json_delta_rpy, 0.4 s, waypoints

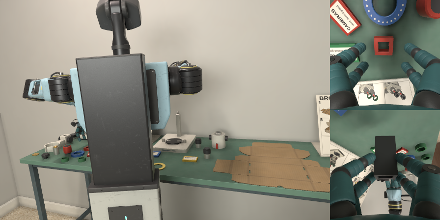R 364 141 916, 42 43 -80, -70 71 1, 29, tips 19 -22 130, 19 24 131, -19 24 130, -19 -22 130. L 519 352 849, 0 0 -100, 45 89 0, 60, tips 19 38 131, 19 -38 131, -19 -38 131, -19 38 131. Base. Camera -794 -157 1262, 98 2 -20, 1 -100 -7

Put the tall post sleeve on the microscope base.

{"right": {"position": {"x": 81.4, "y": -126.9, "z": 56.7}, "rotation": {"roll": -3.5, "pitch": 3.9, "yaw": -24.0}, "grip": 0.13, "thumb": {"thumb_x": 0.0, "thumb_y": 12.0, "thumb_z": -3.6}, "index": {"index_x": 0.0, "index_y": -20.2, "index_z": -6.7}, "middle": {"middle_x": 0.0, "middle_y": -19.2, "middle_z": -6.6}, "ring": {"ring_x": 0.0, "ring_y": 18.0, "ring_z": -6.4}}, "left": {"position": {"x": 0.4, "y": 0.1, "z": -0.2}, "rotation": {"roll": 0.1, "pitch": 0.0, "yaw": 0.0}, "grip": 0.54, "thumb": {"thumb_x": 0.0, "thumb_y": 0.2, "thumb_z": 0.0}, "index": {"index_x": 0.0, "index_y": -0.4, "index_z": 0.0}, "middle": {"middle_x": 0.0, "middle_y": -0.3, "middle_z": 0.0}, "ring": {"ring_x": 0.0, "ring_y": 0.4, "ring_z": 0.0}}, "base": {"forward": -0.1, "left": 0.0, "turn_left": 0.0}}
